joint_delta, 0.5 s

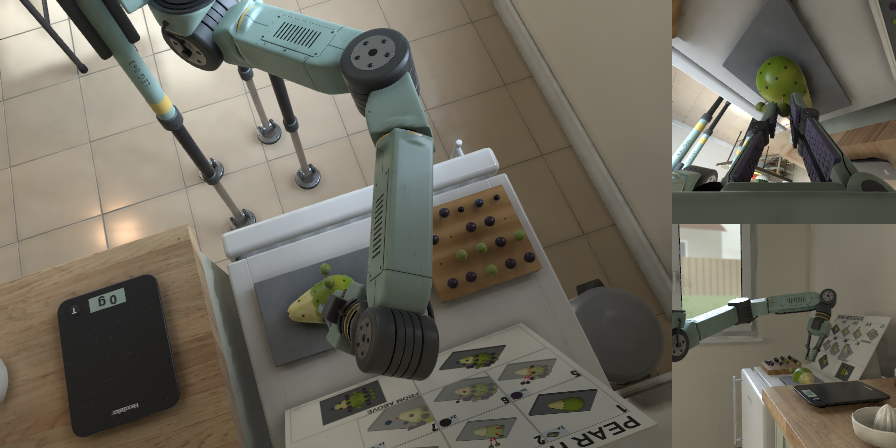R joints -27 106 90 67 55 112 -77, 737 -95 962, -43 -6 -90, 47 -87 -17, 16. Torso joints 617. Base. Camera 861 -132 1699, -30 14 -94, 59 81 -6

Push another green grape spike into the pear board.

R489501516499473477513496 T503 B500500500
